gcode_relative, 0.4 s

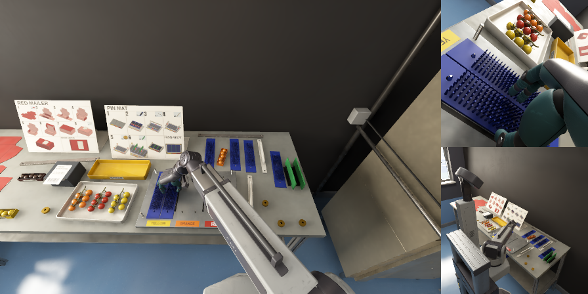R 500 418 59, -1 1 -100, -1 100 1, 51, tips 15 14 122, 24 80 122, 6 80 122, -8 29 71, -18 31 62. Base. Head 1 46. Camera 34 174 832, 70 2 -72, 3 -100 0

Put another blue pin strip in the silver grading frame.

G91 G1 X33.8 Y-23.4 Z47.9 A0.0 B0.0 C0.0 S59.1
M100 (thumb) -0.1 -1.3 0.0
M100 (index) 0.0 2.0 0.5
M100 (middle) 0.0 0.6 0.3
M100 (ring) 0.1 0.9 3.0
M100 (little) -0.6 0.2 3.0
